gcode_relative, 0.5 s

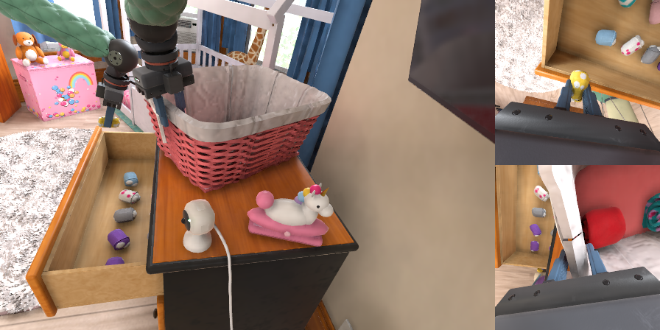R 767 -247 951, 18 -5 -98, 95 -26 19, 35. L 804 65 808, -22 18 -96, -63 -78 0, 20. Camera 356 -655 1231, 75 36 -56, 52 -84 15

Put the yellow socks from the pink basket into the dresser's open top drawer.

T1 G91 G1 X0.0 Y-0.2 Z0.0 A0.0 B0.0 C0.0 S24.8
T2 G91 G1 X0.7 Y-0.7 Z-115.5 A0.0 B-0.1 C-5.1 S16.9
